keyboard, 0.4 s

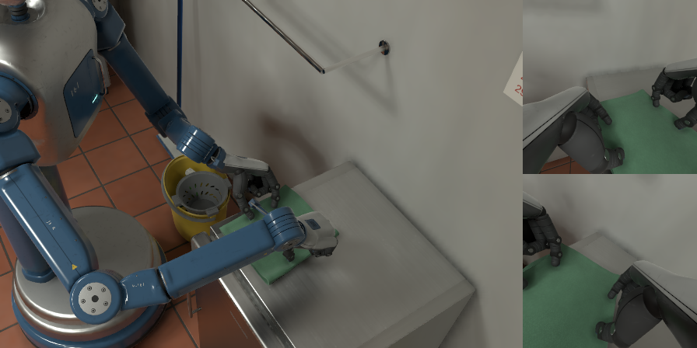R 169 1301 875, -5 100 7, 80 0 60, 35, tips 21 27 177, 22 106 178, 9 62 105, -14 57 94, -30 55 85. L 59 1303 1016, 30 83 -47, -84 0 -54, 36, tips 22 -27 176, 22 -106 178, 9 -62 105, -14 -57 94, -31 -56 85. Camera 2176, 3 75 66, 100 -4 0

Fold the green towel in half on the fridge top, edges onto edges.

R> f4 x14 thumb 1 13 -2 index 1 -10 -1 middle 0 0 -4 ring 0 0 -3 little 0 -1 -2 L> f1 x17 thumb 1 -16 -2 index 2 13 -2 middle 0 1 -3 ring 0 0 -3 little 1 0 -3
